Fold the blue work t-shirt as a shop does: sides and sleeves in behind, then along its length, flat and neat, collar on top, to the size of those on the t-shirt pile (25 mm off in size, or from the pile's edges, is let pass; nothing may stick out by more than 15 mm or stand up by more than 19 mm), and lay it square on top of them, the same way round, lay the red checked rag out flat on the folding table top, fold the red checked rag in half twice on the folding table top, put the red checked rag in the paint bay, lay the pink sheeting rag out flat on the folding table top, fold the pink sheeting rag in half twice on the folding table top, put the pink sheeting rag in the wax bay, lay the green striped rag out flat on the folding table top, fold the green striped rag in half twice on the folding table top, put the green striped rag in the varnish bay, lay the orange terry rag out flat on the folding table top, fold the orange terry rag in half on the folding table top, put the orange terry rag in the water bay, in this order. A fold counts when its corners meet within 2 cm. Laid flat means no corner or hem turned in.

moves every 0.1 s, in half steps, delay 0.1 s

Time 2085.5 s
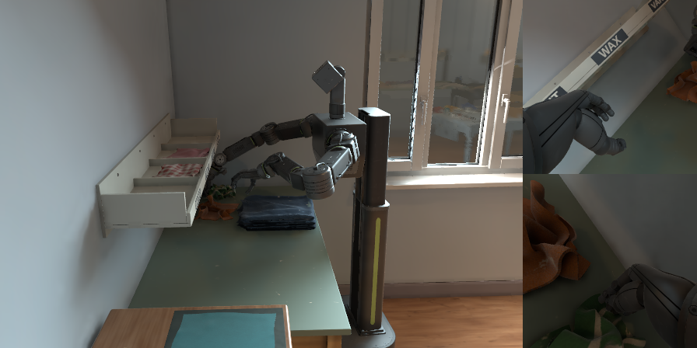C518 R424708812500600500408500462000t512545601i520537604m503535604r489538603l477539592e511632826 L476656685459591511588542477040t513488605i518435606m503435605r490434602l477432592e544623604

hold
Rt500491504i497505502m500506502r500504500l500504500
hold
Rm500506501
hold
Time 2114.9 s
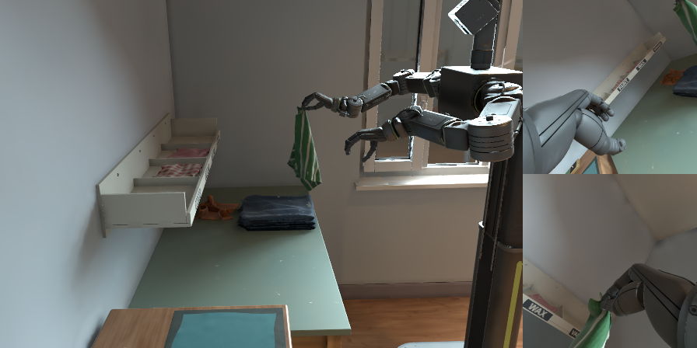C518 R544583730413547512453412506000t512533605i515544606m502543606r489539602l477539591e657563758 L572599598460591514585542469040t513488605i518435606m503435605r490434602l477432592e633566512

hold
hold
hold
hold
hold
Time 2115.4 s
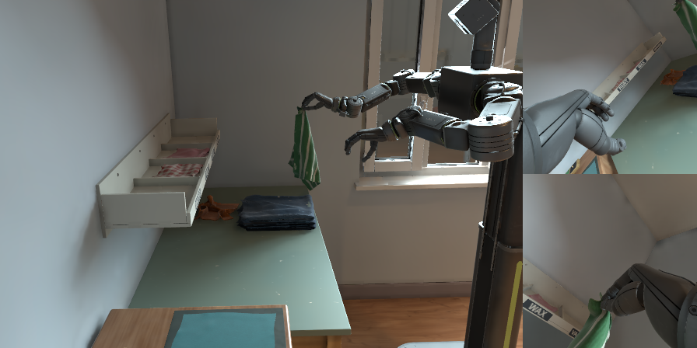C518 R544583730413547512453412506000t512533605i515544606m502543606r489539602l477539591e657563758 L572599598460591514585542469040t513488605i518435606m503435605r490434602l477432592e633566512

hold
hold
hold
hold
hold
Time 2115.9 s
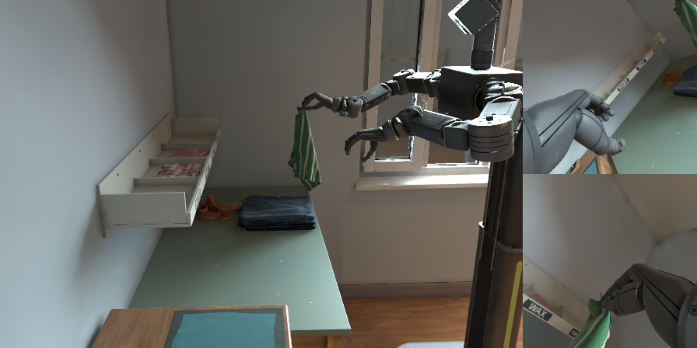C518 R544583730413547512453412506000t512533605i515544606m502543606r489539602l477539591e657563758 L572599598460591514585542469040t513488605i518435606m503435605r490434602l477432592e633566512

hold
hold
hold
hold
hold
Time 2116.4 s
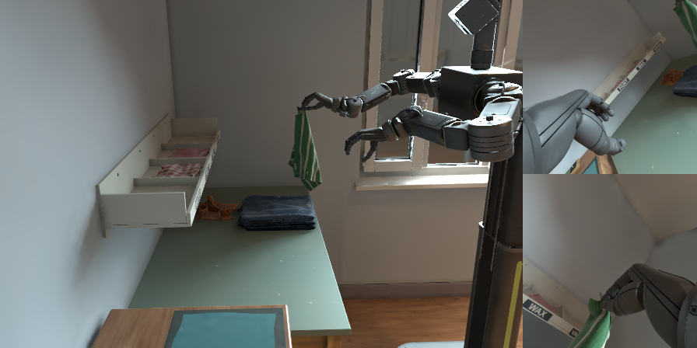C518 R544583730413547512453412506000t512533605i515544606m502543606r489539602l477539591e657563758 L572599598460591514585542469040t513488605i518435606m503435605r490434602l477432592e633566512

hold
hold
hold
hold
hold
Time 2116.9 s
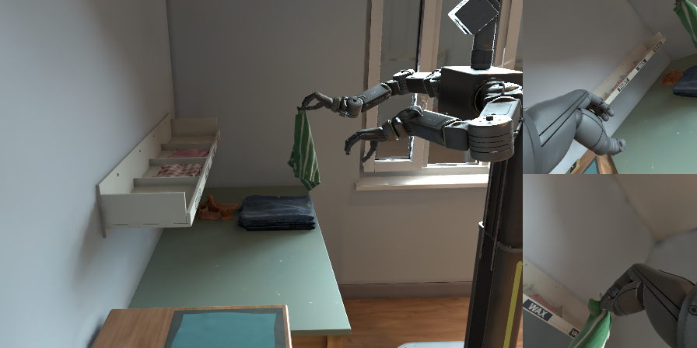C518 R544583730413547512453412506000t512533605i515544606m502543606r489539602l477539591e657563758 L572599598460591514585542469040t513488605i518435606m503435605r490434602l477432592e633566512

hold
hold
hold
hold
hold
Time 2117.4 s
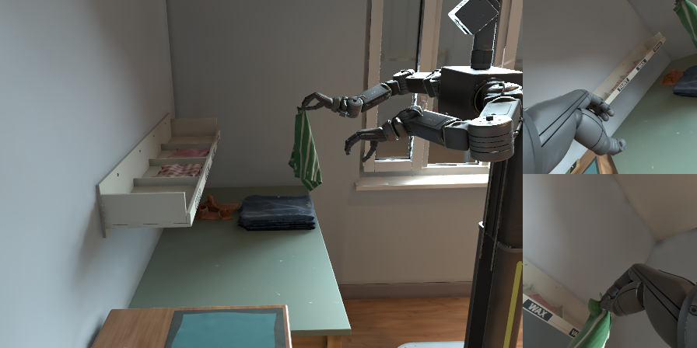C518 R544583730413547512453412506000t512533605i515544606m502543606r489539602l477539591e657563758 L572599598460591514585542469040t513488605i518435606m503435605r490434602l477432592e633566512

hold
hold
hold
hold
hold
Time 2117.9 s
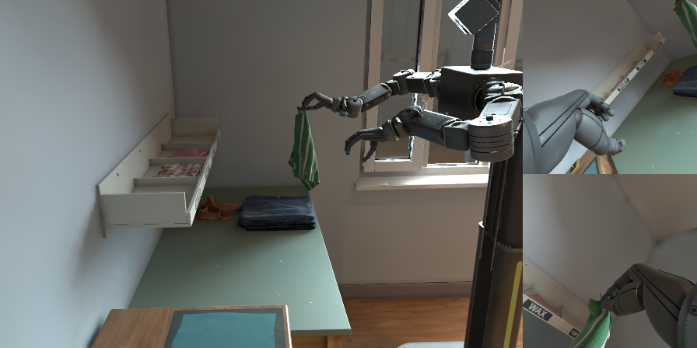C518 R544583730413547512453412506000t512533605i515544606m502543606r489539602l477539591e657563758 L572599598460591514585542469040t513488605i518435606m503435605r490434602l477432592e633566512

hold
hold
hold
hold
hold
hold
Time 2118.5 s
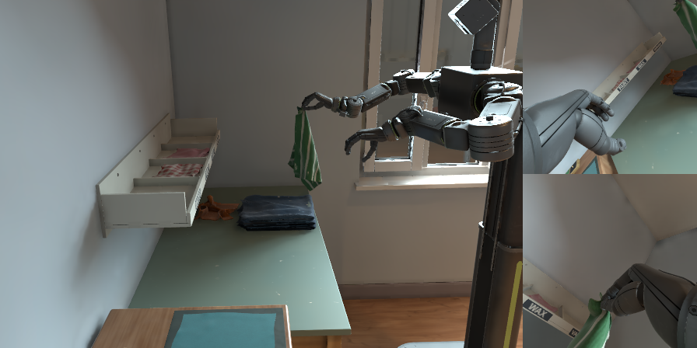C518 R544583730413547512453412506000t512533605i515544606m502543606r489539602l477539591e657563758 L572599598460591514585542469040t513488605i518435606m503435605r490434602l477432592e633566512

hold
hold
hold
hold
hold
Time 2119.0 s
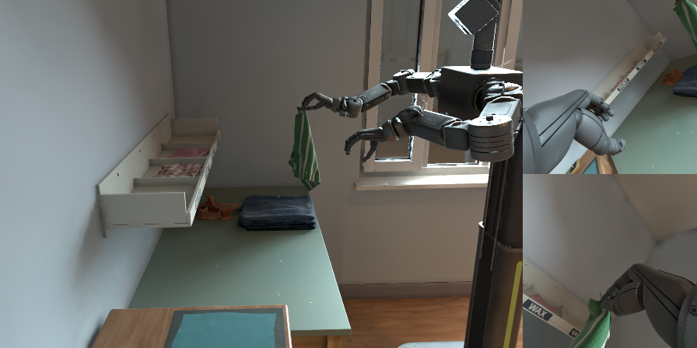C518 R544583730413547512453412506000t512533605i515544606m502543606r489539602l477539591e657563758 L572599598460591514585542469040t513488605i518435606m503435605r490434602l477432592e633566512

hold
hold
hold
hold
hold
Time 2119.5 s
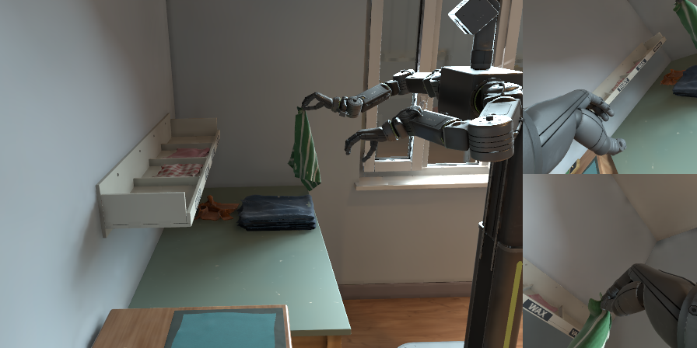C518 R544583730413547512453412506000t512533605i515544606m502543606r489539602l477539591e657563758 L572599598460591514585542469040t513488605i518435606m503435605r490434602l477432592e633566512

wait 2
R504498491 L503502499503498499500t500505500i500494500m500494500r500494500l500495500
R506498483500498500500 L502506501507496499500t500507500i500492500m500492500r500492500l500493500
R507498470501496498500 L504512502512492499500
R508498460501494498500 L506518501518490500500r500497500
R511498448500492496500 L508522502523488498500
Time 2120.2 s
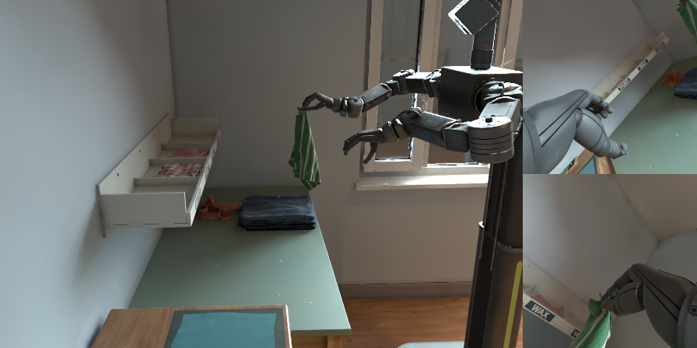C518 R545583726413548511452412505000t512533605i515544606m502543606r489539602l477539591e657564758 L572600599460590518586543475054t513494605i518427606m503427605r490427602l476425591e633568512

R514498438500490496500 L508524502528484497500
R515496434500490496500 L509528504530482496500
R513496433500490496500 L509530504530482496500
R513494435500490496500 L509532504532482497500
R513496435502490496500 L509532504532482497500
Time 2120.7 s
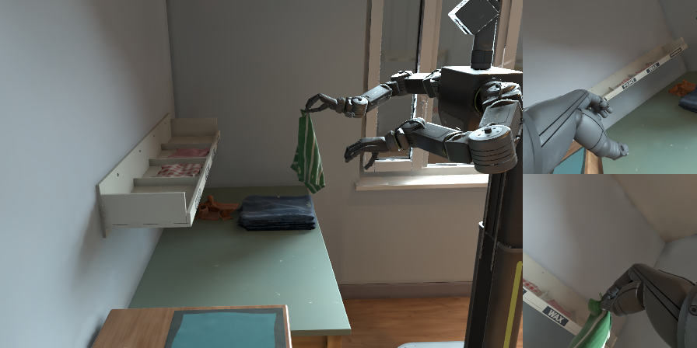C518 R547583713414551505449414502000t512533605i515544606m502543606r489539602l477539591e654565757 L574606600459586531589545494055t513494605i518427606m503427605r489426602l476425591e635574512

R515496434502488496500 L511530505532482497500
R515494434502488496500 L511530505530482496500
R514496436500490496500 L511530505530482496500
R513496435499490497500 L509530504530482496500
R512498437500490496500 L509530504530482496500e505528509
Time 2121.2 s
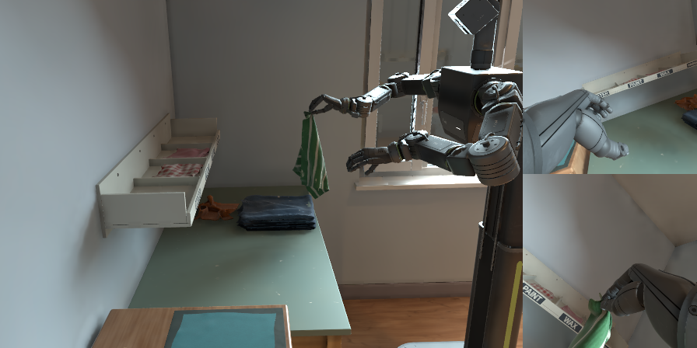C518 R550583698415553498447415497000t512533605i515544606m502543606r489539602l477539591e650567756 L575613602456577546589541518055t513494605i518427606m503427605r489426602l476425591e637582514

R514498436500490496500 L507528503530482496500
R515498439500490496500 L509530504532482497500
R516496437500490496500e468506487 L509530504532482497500
R514496438500490496500e465504486 L510530507532482497500
R513496435500490496500 L508530506530482496500
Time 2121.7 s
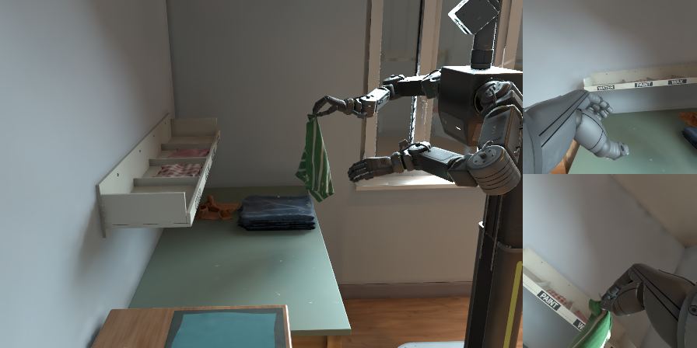C518 R552583687417556493444417494000t512534605i515544606m502543606r489539602l477539591e644568754 L576619603451568555587534536055t513494605i518427606m503427605r489426602l476425591e639589516

R513496435500490496500 L508530506530482496500
R513494435502490496500 L507530503530482496500
R513494433502490496500 L509530504530482496500
R514496436499490497500 L509530504530482496500
R514496436499490497500 L510530507530482496500
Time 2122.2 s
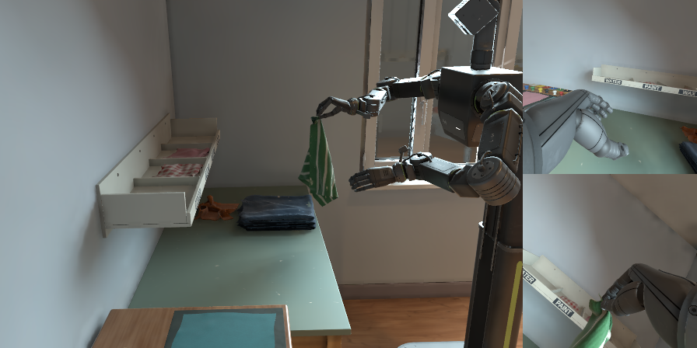C518 R554582673420558488443419490000t512534605i515544606m502543606r489539602l477539591e636571749 L577625605445556562582522553055t513494605i518427606m503427605r489426602l476425591e642596519

R514496438500490496500 L510532507530482496500e525546523
R513496435500488496500 L512532508532482497500e535552525
R513496433500488496500 L512532508530482496500e543556527
R513496435500490496500 L510528507528484497500e543554527
R511496443502492496500e459502470 L508526506525486498500e543548527
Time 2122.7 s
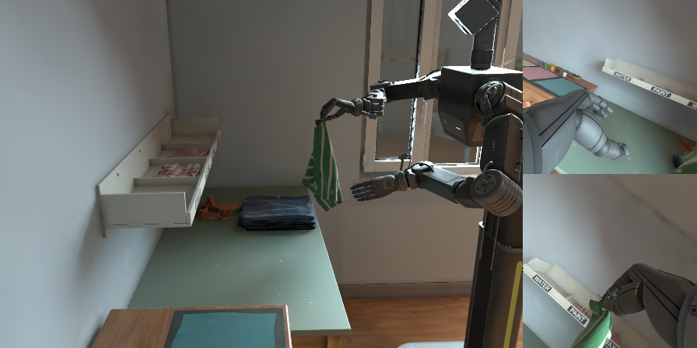C518 R557582660423561482441420486000t512534605i515544606m502543606r489539602l477539591e627573744 L579631606438543566575507566055t513494605i518427606m503427605r489426602l476425591e648607524

R508496455501494498500e467498476 L505520503518488500500e536538521
R505496469501494498500 L505514503513492500500e529528518
R506496483
L504502502504498500500
hold
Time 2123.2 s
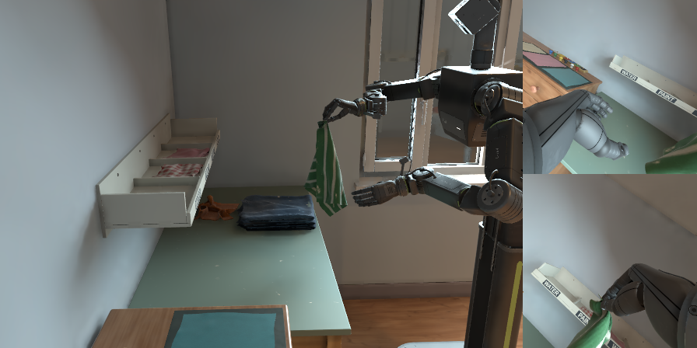C518 R558581653424562480441421483000t512534605i515544606m502543606r489539602l477539591e623572740 L579634607435537566571500570055t513494605i518427606m503427605r489426602l476425591e654612527

R503500499
hold
hold
hold
hold
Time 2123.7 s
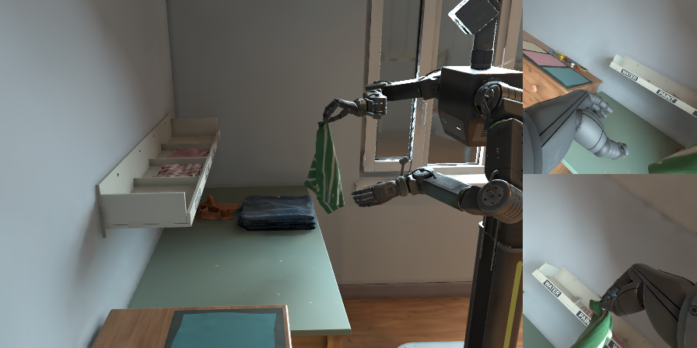C518 R558581653424562479441421483000t512534605i515544606m502543606r489539602l477539591e623572740 L579634607435537566571500570055t513494605i518427606m503427605r489426602l476425591e654612527

R504498502
hold
hold
hold
hold
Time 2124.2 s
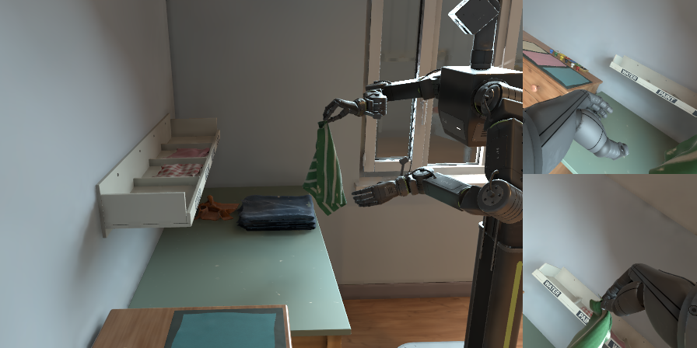C518 R558581654424562479441421483000t512534605i515544606m502543606r489539602l477539591e623572740 L579634607435537566571500570055t513494605i518427606m503427605r489426602l476425591e654612527

hold
hold
hold
hold
hold
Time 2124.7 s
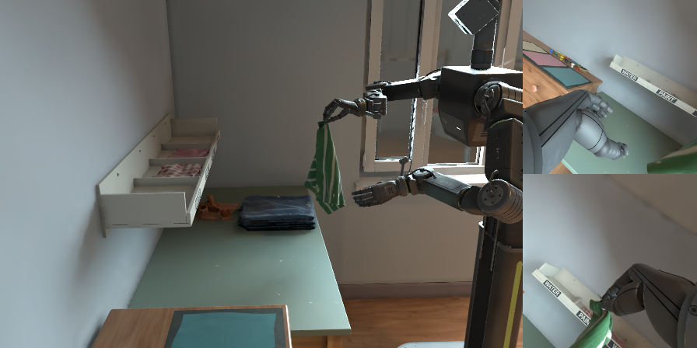C518 R558581654424562479441421483000t512534605i515544606m502543606r489539602l477539591e623572740 L579634607435537566571500570055t513494605i518427606m503427605r489426602l476425591e654612527

hold
hold
hold
hold
hold
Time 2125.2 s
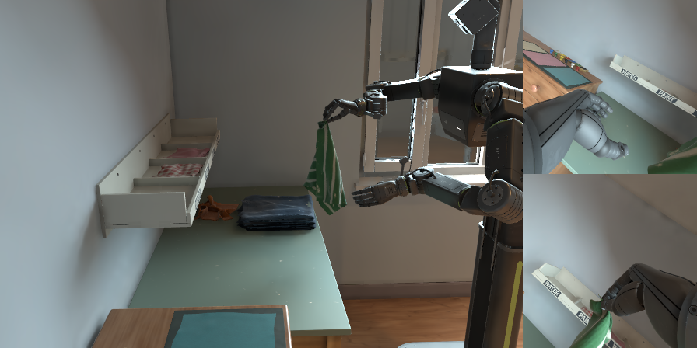C518 R558581654424562479441421483000t512534605i515544606m502543606r489539602l477539591e623572740 L579634607435537566571500570055t513494605i518427606m503427605r489426602l476425591e654612527

hold
hold
hold
hold
hold
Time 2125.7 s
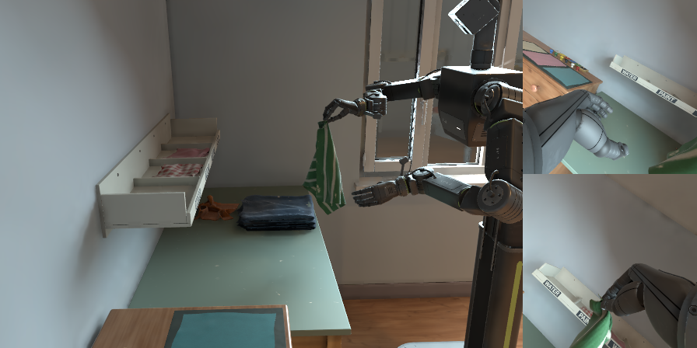C518 R558581654424562479441421483000t512534605i515544606m502543606r489539602l477539591e623572740 L579634607435537566571500570055t513494605i518427606m503427605r489426602l476425591e654612527

hold
hold
hold
hold
hold
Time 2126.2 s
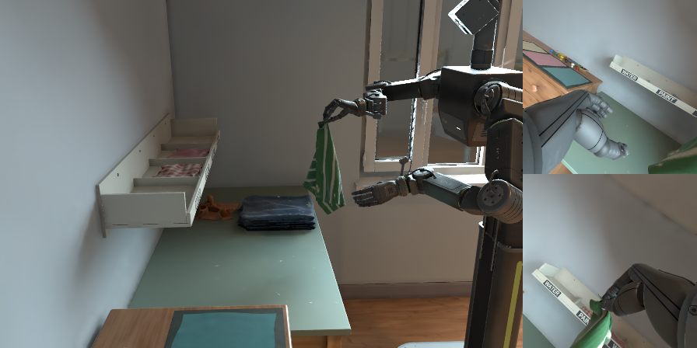C518 R558581654424562479441421483000t512534605i515544606m502543606r489539602l477539591e623572740 L579634607435537566571500570055t513494605i518427606m503427605r489426602l476425591e654612527

hold
hold
hold
hold
hold
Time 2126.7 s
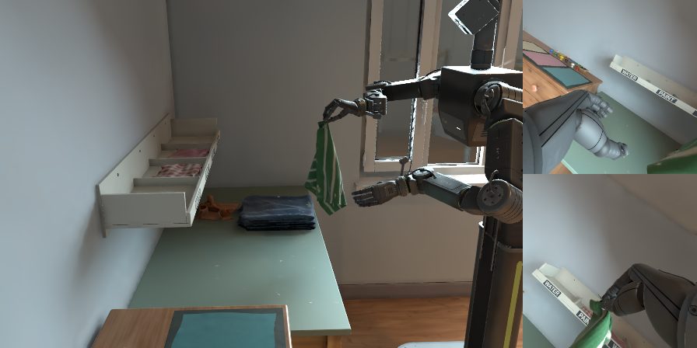C518 R558581654424562479441421483000t512534605i515544606m502543606r489539602l477539591e623572740 L579634607435537566571500570055t513494605i518427606m503427605r490426602l476425591e654612527

hold
hold
hold
hold
hold
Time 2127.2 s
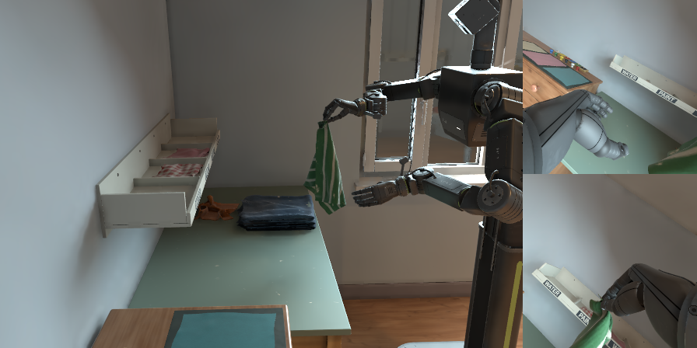C518 R558581654424562479441421483000t512534605i515544606m502543606r489539602l477539591e623572740 L579634607435537566571500570055t513494605i518427606m503427605r489426602l476425591e654612527

hold
hold
hold
hold
hold
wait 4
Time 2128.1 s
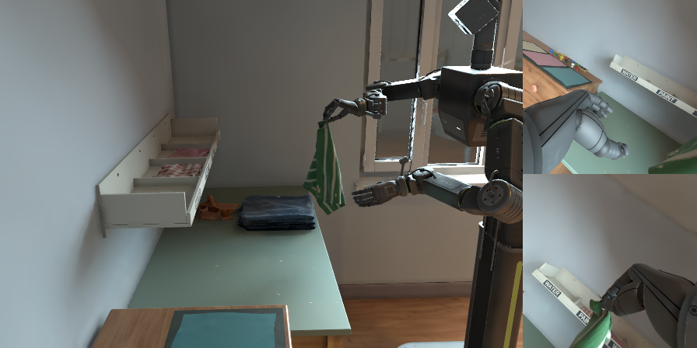C518 R558581654424562479441421483000t512534605i515544606m502543606r489539602l477539591e623572740 L579634607435537566571500570055t513494605i518427606m503427605r490426602l476425591e654612527

hold
hold
hold
hold
hold
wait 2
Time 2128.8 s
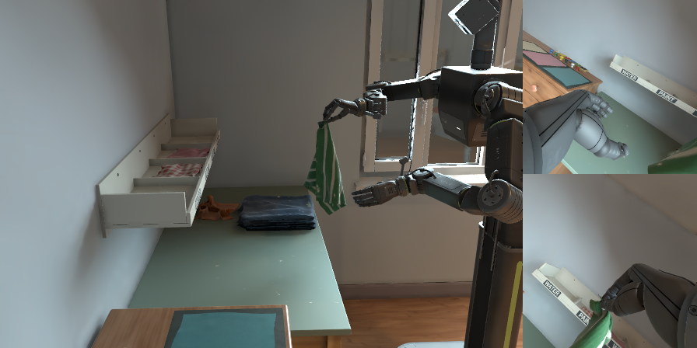C518 R558581654424562479441421483000t512534605i515544606m502543606r489539602l477539591e623572740 L579634607435537566571500570055t513494605i518427606m503427605r489426602l476425591e654612527

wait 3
R504500500500498500500 L500500500
R504502500503494499500 L499502502500502500500e507506503
R506506501503488499500 L496506500500504500500e512508503
R506508501505482498500 L493510501500508500500e513506501
R508510502506476496500 L489512499500510500500e509502500
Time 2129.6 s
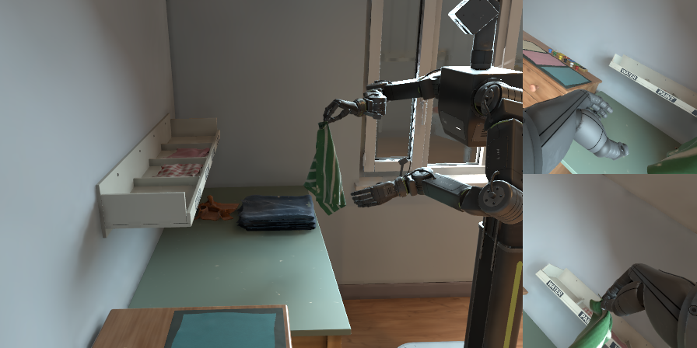C518 R558582654426563475441422477000t512534605i515544606m502543606r489539602l477539591e625572742 L578635607437537568573500568055t513494605i518427606m503427605r489426602l476425591e655613527

R510510502509472495500 L487514500500512500500e507500499
R510512502509470495500 L486514498502512501500e505500498
R508512502509470495500 L487516499502512501500e504502500
R506514501509468495500t503523490 L487516499502510501500e506502501
R507514503510468493500 L487516500500512500500e505504503
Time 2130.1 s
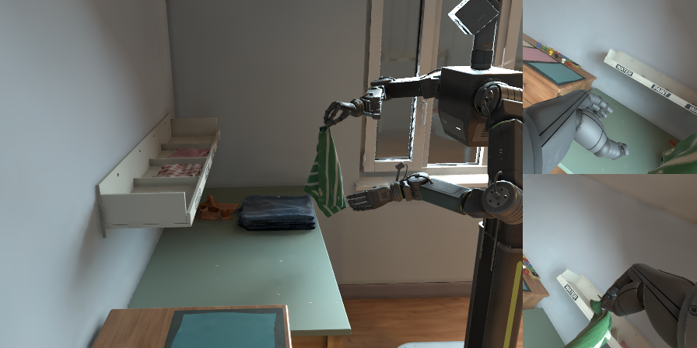C518 R560586653435567465445426460000t512534605i515544606m502543606r489539602l477539591e630568747 L575639607443537573579499562055t513494605i518427606m503427605r489426602l476425591e657613527

R507512503510468493500 L487516500500512500500e505504504
R507512503510468493500 L487514500500512500500e503504504
R508512502509468495500 L487514500500510500500e502504505
R506512501509468495500 L487514500500510500500e502506505
R506512501509468495500 L487514500500510500500e502506505
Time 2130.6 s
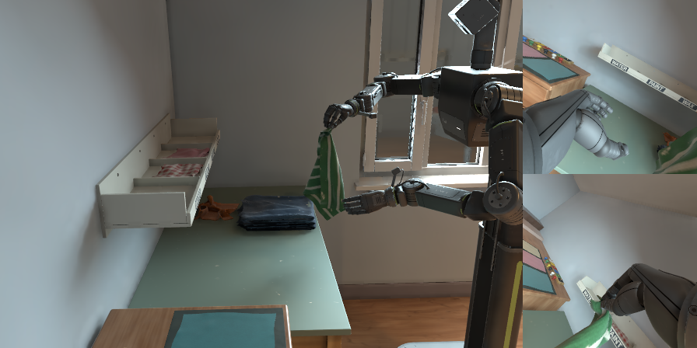C518 R561588654446572457453431445000t512534605i515544606m502543606r489539602l477539591e634564749 L572642608448537577583499556055t513494605i518427606m503427605r489426602l476425591e658614528

R507512499510470493500 L488514501502512501500e502506505
R507512499510470493500 L488514501502512501500e501506507
R507510499510470493500 L487514499502512501500e501506507
R507510499509468495500 L487514499500510500500e498506508
R506510501509468495500 L486516498500510500500e498506508
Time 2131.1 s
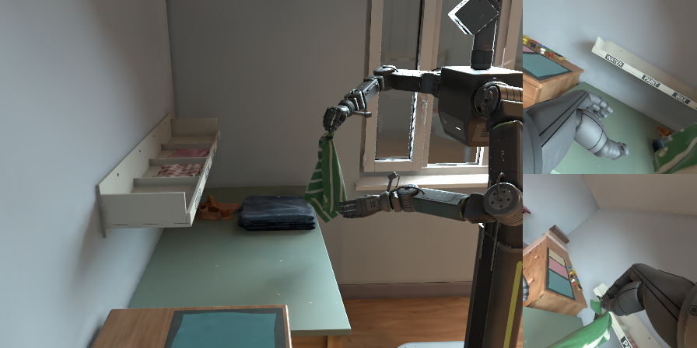C518 R562591653459577451464437432000t512534605i515544606m502543606r489539602l477539591e632555748 L569645608455536582587499549055t513494605i518427606m503427605r489426602l476425591e658615529

R506512501510468493500 L487514500500510500500e498506510
R506512501510468493500 L487514499500512500500e498506510
R506512501510470493500 L487514499499512502500e496506509
R506512501510470493500 L489514499500512500500e494506508
R506512501511470494500 L487514499500510500500e491506509
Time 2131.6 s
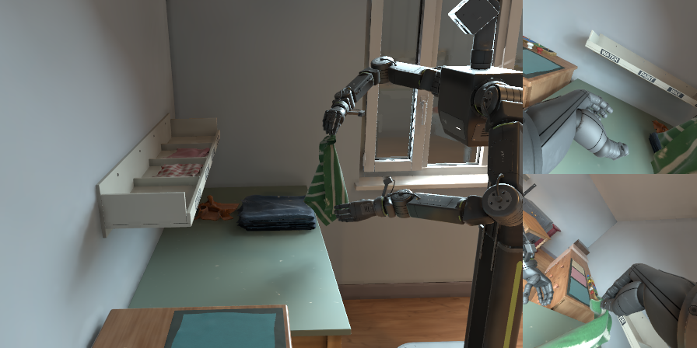C518 R563594654473581448478443421000t513534605i515544606m502543606r489539602l477539591e627547745 L566648608462536585591499541055t513494605i518427606m503427605r489426602l476425591e658617531

R506512501511468494500 L487514500502510501500
R507514499511468494500 L485516500502510501500
R507512499509468495500 L484514501502512501500
R507514499509468495500 L484514501500512500500
R507512499509468495500 L484514501500512500500
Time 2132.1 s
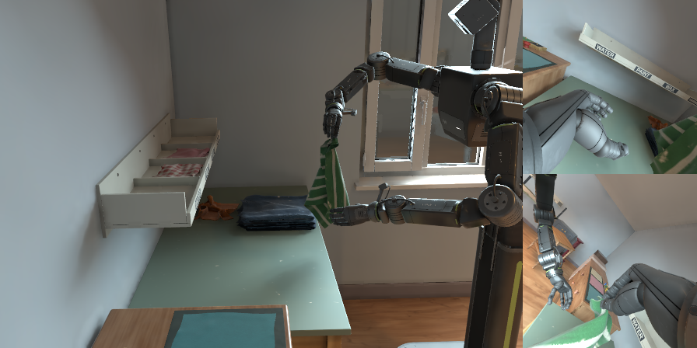C518 R565598654489586450497449414000t513534605i515545606m502542606r489539602l477539591e622543739 L563652609469535589594499533055t513494605i518427606m503427605r489426602l476425591e655617533

R507514499510468493500 L487516500500512500500
R507514499510470493500e468506470 L487516500500512500500
R507514499511470494500e468510470 L487516500500512500500
R508512497511470496500e469508468 L487514500499512502500
R508512497509472495500 L487514500499510502500
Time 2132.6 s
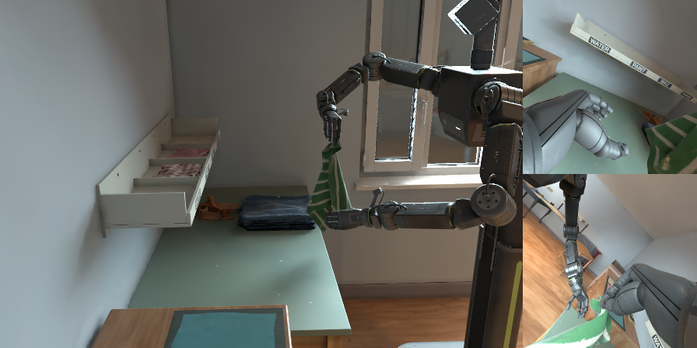C518 R566600654502589455512455412000t513534605i515545606m502542606r489539602l477539591e615544733 L560655609476535591597499526055t513494605i518427606m503427605r489426602l476425591e651617535

R507510499506476496500 L489512499500510500500
R505508498506480496500 L491508500
R505506498505486498500 L496506500500506500500
hold
hold
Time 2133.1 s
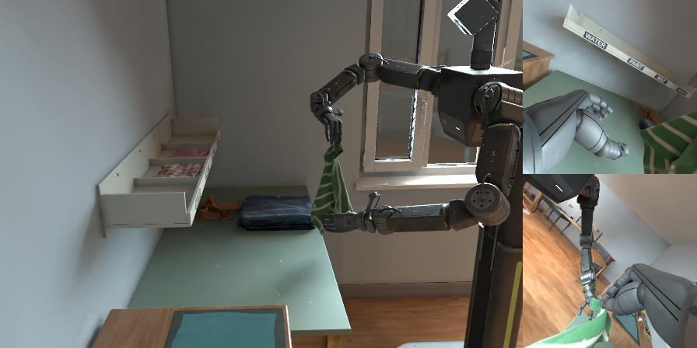C518 R567602654510591459523458412000t513534605i515545606m502542605r489539602l477539591e612544729 L558657609481535592598499520055t513494605i518427606m503427605r489426602l476425591e649617536

hold
R502498501
hold
hold
hold
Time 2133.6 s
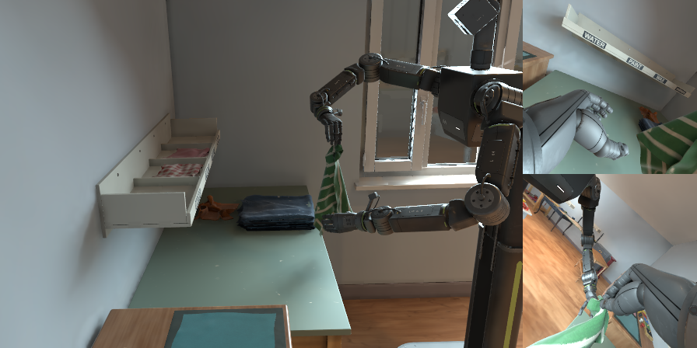C518 R567602654510591459523458412000t513534605i515545606m502542605r489539602l477539591e611544728 L558657609481535592598500520055t513494605i518427606m503427605r489426602l476425591e648617536

hold
hold
hold
hold
hold
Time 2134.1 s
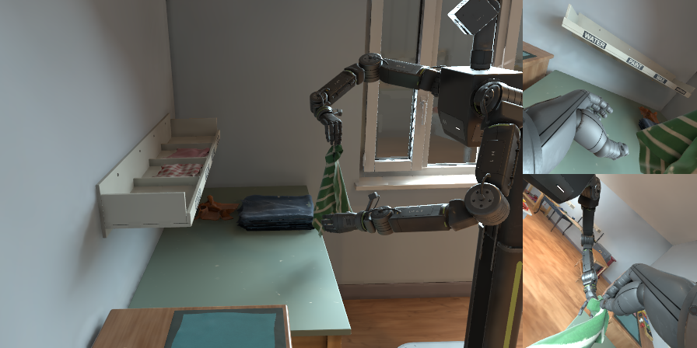C518 R567602654510591459523458412000t513534605i515545606m502542605r489539602l477539591e611544728 L558657609481535592598500520055t513494605i518427606m503427605r489426602l476425591e648617536

hold
hold
hold
hold
hold
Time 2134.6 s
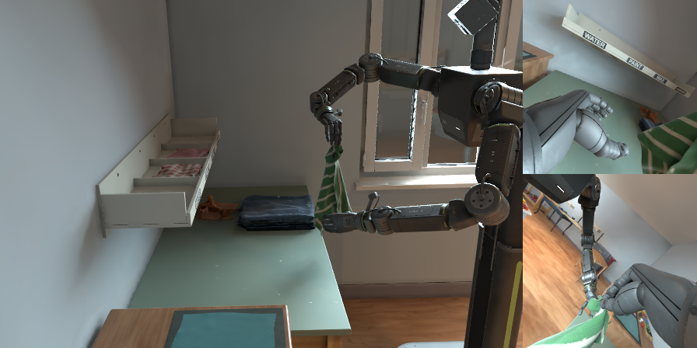C518 R567602654510591459523458412000t513534605i515545606m502542605r489539602l477539591e611544728 L558657609481535592598500520055t513494605i518427606m503427605r489426602l476425591e648617536

hold
hold
hold
hold
hold
